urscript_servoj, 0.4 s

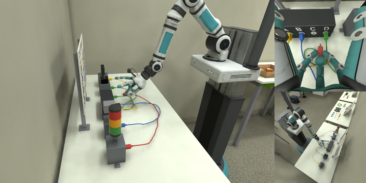R joints -1 41 123 6 -28 141, 646 3 83, 70 -3 -72, -60 -57 -56, 91, tips 0 -125 122, 111 -36 130, 10 10 145, 12 -17 93, -12 -6 145. Torso joints 795. Base. Camera 838 958 597, -23 -86 -46, -97 24 5
servoj([-0.0257, 0.7160, 2.1457, 0.1098, -0.4924, 2.4527])
rq_move(109)
set_thumb([0.000, -0.125, 0.122])
set_index([0.111, -0.036, 0.130])
set_middle([0.010, 0.010, 0.145])
set_ring([0.012, -0.017, 0.093])
set_little([-0.012, -0.006, 0.145])
set_torso([0.795])
set_base([0.000, 0.000, 0.0000])

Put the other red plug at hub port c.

servoj([-0.0497, 0.8292, 2.0048, 0.0521, -0.4683, 2.4755])
rq_move(132)
set_index([0.112, -0.037, 0.130])
set_middle([0.001, 0.003, 0.139])
set_ring([0.012, -0.017, 0.094])
set_little([-0.003, -0.001, 0.139])
